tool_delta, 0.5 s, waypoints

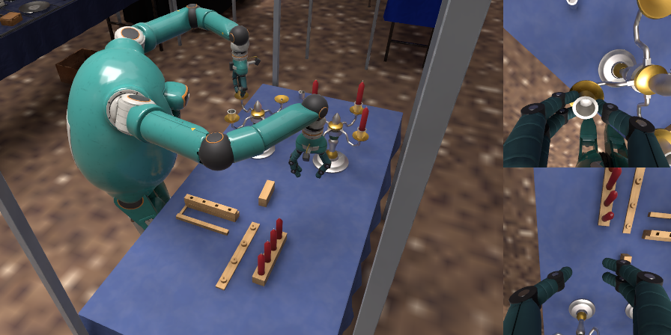R 161 871 969, 0 100 0, -97 0 26, 43, tips 0 -31 145, 12 30 147, -12 30 146. L -57 900 1496, -1 100 0, 33 0 -94, 18, tips 0 18 144, 12 -19 146, -12 -16 146. Base. Camera 1883, -1 66 75, 100 2 0

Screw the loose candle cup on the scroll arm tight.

R500500501500500500501t500500500i500501500m500500500 L502498499500501627485t500472485i500526489m500522490 B500500500
